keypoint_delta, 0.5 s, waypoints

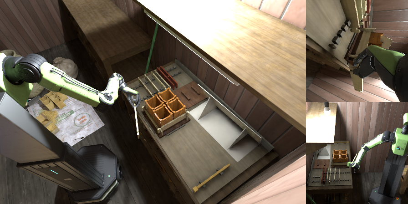R -196 966 701, 10 60 -79, 98 7 18, 3, tips 15 37 123, 24 55 125, 3 55 125, -10 38 59. Base. Camera 1054, -6 80 60, 100 8 0

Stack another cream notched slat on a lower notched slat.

R503455489568504517556500525t503528487i497487494m502486493r500500500 B500500500
